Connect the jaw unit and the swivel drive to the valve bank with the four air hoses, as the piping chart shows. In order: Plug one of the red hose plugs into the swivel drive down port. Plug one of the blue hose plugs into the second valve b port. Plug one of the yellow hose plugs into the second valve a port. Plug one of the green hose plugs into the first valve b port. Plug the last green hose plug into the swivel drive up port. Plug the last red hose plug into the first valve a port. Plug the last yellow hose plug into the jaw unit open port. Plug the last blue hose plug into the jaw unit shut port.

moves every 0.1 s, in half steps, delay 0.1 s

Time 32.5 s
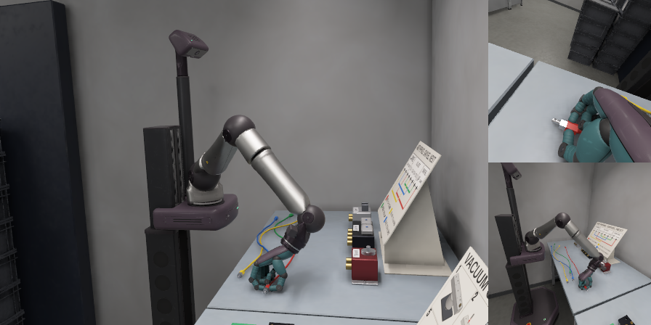C508 R506629545490595469406501534002t518533605i519557606m506543571r490540563l479539557e492520598

R514444510500476500500t501513493i503486492m500500497r500500497l500500498
R526446519500458500500t501509495i502490495m500500497r500500497l500500498
R539454527498444501500t501508495m500500497l500500498
R547468532499436503500m500500497r500501497l500501498
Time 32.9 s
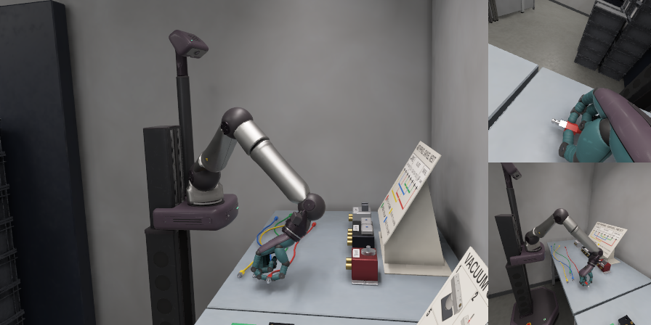C508 R509620546494595468402501522002t517533606i519557607m506543567r490540560l479540554e491514602

R552478533499434503500t501510494m500500497l500501498
R551488531500432500500t502512493i501488493m500501498
R549492530500432500500t502508495i500491495m500501498r500501499l500501498
R547494530500432500500m500501499
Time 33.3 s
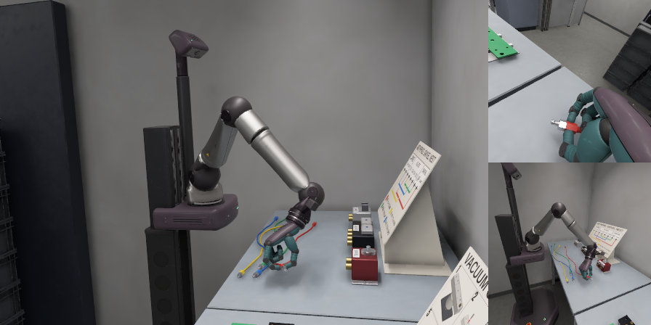C508 R518616551506595468402500482002t517533607i519557607m506544564r490541557l478541552e491506609

R549496530500434500500m500501499r499501499
R548498528500434500500r499501499
R548500528500434500500r499502499
R550502527500432500500
